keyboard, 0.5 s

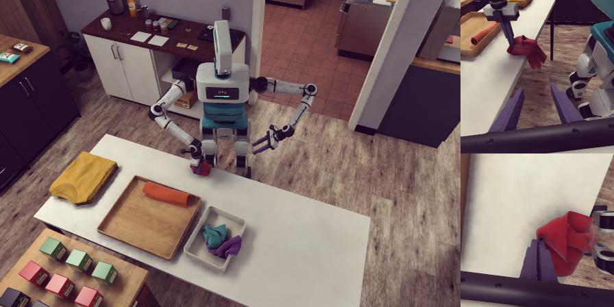R -219 1689 1241, -2 100 -3, 25 3 97, 3. L 150 1584 1353, -77 64 0, 0 0 100, 57. Base. Camera 1721, 0 77 64, 100 1 0

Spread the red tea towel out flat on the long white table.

R> a9 f2 s41 i2 q5 l1 x3
